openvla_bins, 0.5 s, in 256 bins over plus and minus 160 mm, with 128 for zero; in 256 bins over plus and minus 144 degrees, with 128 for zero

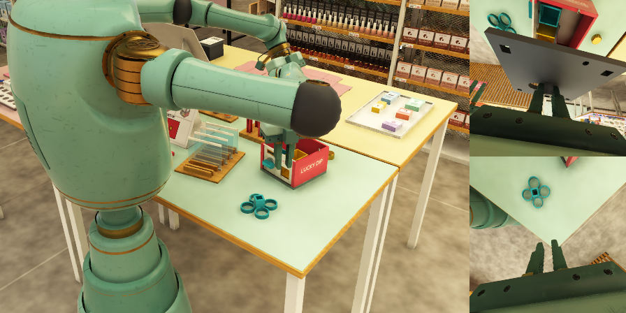R 118 15 1148, 0 85 52, 96 -14 22, 16. L 186 -178 1380, 39 92 1, 77 -33 55, 16. Base. Camera 831, 0 -85 -52

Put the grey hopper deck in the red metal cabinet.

128 128 128 128 128 128 37 128 134 132 128 128 128 1 128 128 128
